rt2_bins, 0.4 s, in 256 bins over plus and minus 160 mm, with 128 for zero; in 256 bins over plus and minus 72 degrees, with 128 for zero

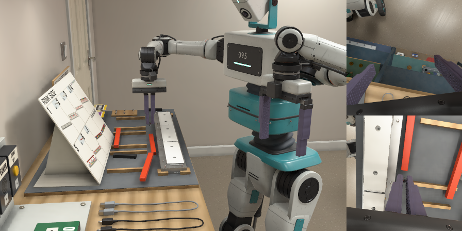R 402 -246 75, 0 -1 -100, 93 -37 0, 8. L 309 399 180, 0 0 -100, 0 100 0, 128. Base. Camera 972 1128 531, -42 -86 -28, -90 44 -1

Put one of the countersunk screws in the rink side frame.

0 138 199 129 127 128 129 244 128 128 128 128 128 128 0 128 128 128
